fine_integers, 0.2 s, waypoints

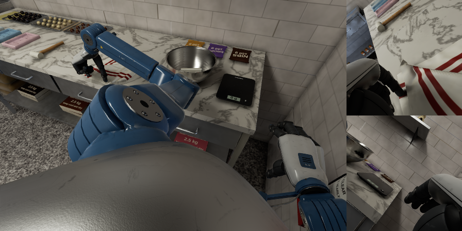R 524 245 58, 33 46 -82, 47 67 57, 136, tips 21 -15 175, 30 149 177, 6 149 178, -18 150 173, -40 147 146. L 5 992 23, 3 -3 -100, 67 -74 4, 68, tips 21 -6 177, 21 -128 178, 9 -62 106, -14 -57 93, -30 -56 85. Camera 85 78 593, 26 62 -74, 92 -38 0
52445,24461,5832,8582,27011,8373,13630,2128,-1549,17527,2989,14852,17695,567,14907,17790,-1775,14977,17267,-3981,14708,14583,485,99163,2262,29013,11148,220,6770,2128,-618,17686,2125,-12848,17778,883,-6188,10598,-1369,-5726,9345,-2980,-5562,8473

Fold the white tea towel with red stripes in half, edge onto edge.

52456,24471,5848,8580,27013,8374,13630,2121,-1539,17530,2995,14843,17699,561,14898,17793,-1782,14967,17270,-3985,14701,14587,986,98443,2015,29102,10895,193,8472,2128,482,17686,2125,-14448,17678,883,-6146,10575,-1373,-5726,9351,-3017,-5569,8490
